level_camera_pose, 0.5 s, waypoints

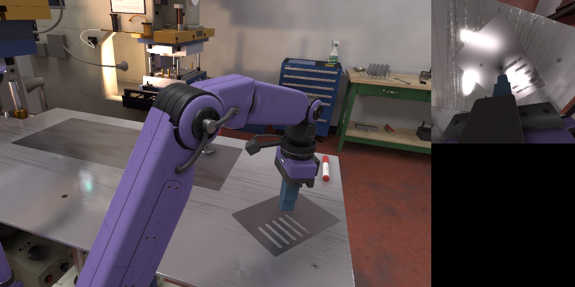R 170 370 495, 0 100 0, 11 0 -99, 0. Camera 408, 2 42 91, 100 -4 0
R542593374500600500511500401000

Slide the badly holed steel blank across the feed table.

R543595374500600500511500401000
